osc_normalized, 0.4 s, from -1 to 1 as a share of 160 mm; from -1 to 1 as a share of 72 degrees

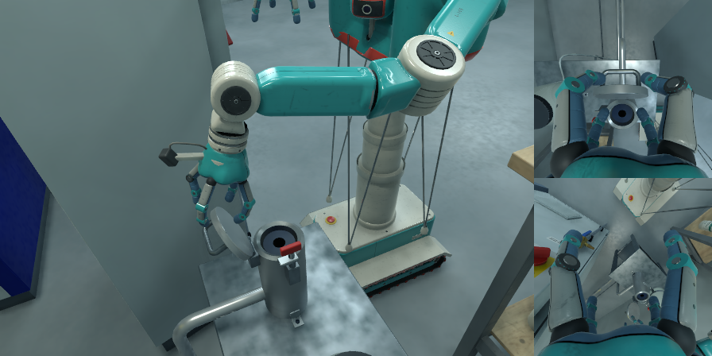R 353 28 1133, 0 0 -100, 0 100 0, 126, tips 0 -73 123, 72 0 123, 0 72 123, -72 0 123. L 650 405 956, 31 1 -95, 66 -72 21, 66, tips 0 40 123, 39 0 123, 0 -39 123, -39 0 123. Camera 685 862 1394, -21 -73 -65, -93 35 -10

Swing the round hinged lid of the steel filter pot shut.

[0.000, 0.000, 0.000, 0.000, 0.000, 0.000, -1.00, 0.000, 0.000, 0.000, 0.000, 0.000, 0.000, 0.000, 0.000, 0.000, 0.000, 0.000, 0.000, 0.035, 0.029, -0.155, 0.000, -0.006, 0.013, -0.06, 0.000, 0.000, 0.000, 0.000, 0.000, 0.000, 0.000, 0.000, 0.000, 0.000, 0.000, 0.000]
